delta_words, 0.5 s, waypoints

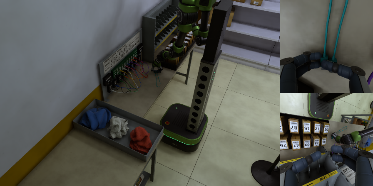R 417 1123 2191, -32 88 -35, -21 -43 -88, 22, tips 0 -20 130, 12 18 131, -12 19 130. L 184 1487 1988, 2 100 9, -98 4 -17, 0, tips 0 -2 119, 12 -19 131, -12 -19 130. Base. Camera 1490, 1 67 74, 100 -1 0

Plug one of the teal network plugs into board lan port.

R left 1 down 1 away 1 close 1t500500500i500500500m500500500 L right 1 down 1 near 1 tipaway 0 close 1t500500505i500512495m500511496 B500500500
